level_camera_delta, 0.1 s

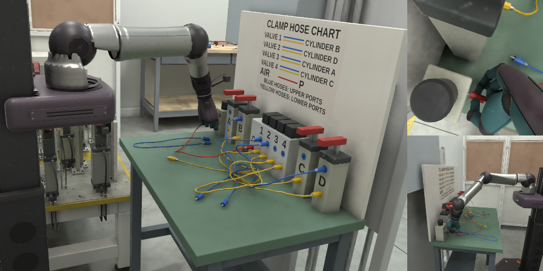R 76 492 1548, 13 78 61, 27 57 -78, 0, tips 18 38 105, 18 59 107, 6 45 64, -10 43 57, -22 42 52. Base. Camera 1393, 2 33 94, 100 -7 0

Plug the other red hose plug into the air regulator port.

R511496506500499501500t504524483i506475481m500500499r500500499l501500499 B500500500
